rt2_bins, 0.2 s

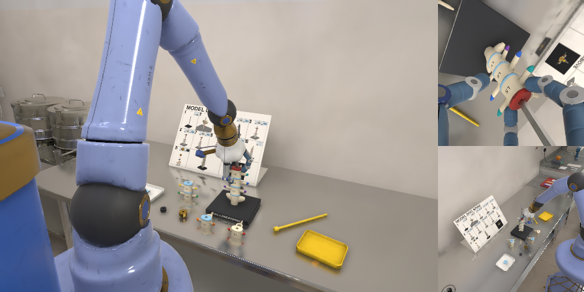R 512 -176 151, 47 -16 -87, 82 -27 50, 46, tips 0 -37 147, 24 14 147, -24 14 147. Base. Camera -270 -190 525, 93 8 -35, 10 -99 4

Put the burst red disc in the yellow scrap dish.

0 128 128 128 128 128 128 200 128 128 128 127 127 128 128 128 128 128 128 128
